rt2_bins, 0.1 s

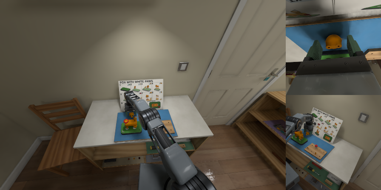R 580 311 45, -17 -4 -98, 24 -97 0, 72. Base. Camera 24 172 761, 75 4 -66, 6 -100 0

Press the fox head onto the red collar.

0 128 128 125 128 128 128 61 128 128 128
